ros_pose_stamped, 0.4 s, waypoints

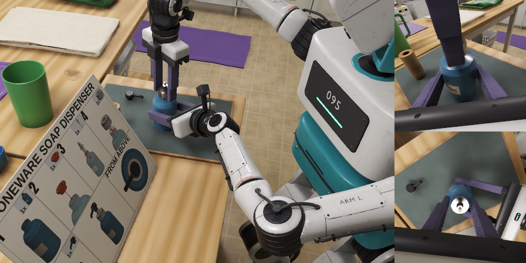R 419 -323 131, 0 0 -100, -41 91 0, 48. L 421 -330 59, 33 -85 -41, -93 -36 0, 67. Base. Camera 645 520 810, -26 -68 -69, -95 31 6
right_pose: {position: {x: 0.4192, y: -0.3232, z: 0.1306}, orientation: {x: -0.209, y: 0.978, z: -0.002, w: 0.000}}
right_gripper: {position: 0.0482}
left_pose: {position: {x: 0.4212, y: -0.3301, z: 0.0593}, orientation: {x: 0.692, y: -0.475, z: 0.450, w: 0.305}}
left_gripper: {position: 0.0675}
base: {forward: 0.0000, left: 0.0000, turn_left: 0.000}

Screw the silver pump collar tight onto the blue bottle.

right_gripper: {position: 0.0395}
left_pose: {position: {x: 0.4210, y: -0.3302, z: 0.0592}, orientation: {x: 0.692, y: -0.475, z: 0.450, w: 0.306}}
left_gripper: {position: 0.0574}
base: {forward: -0.0001, left: 0.0000, turn_left: 0.000}
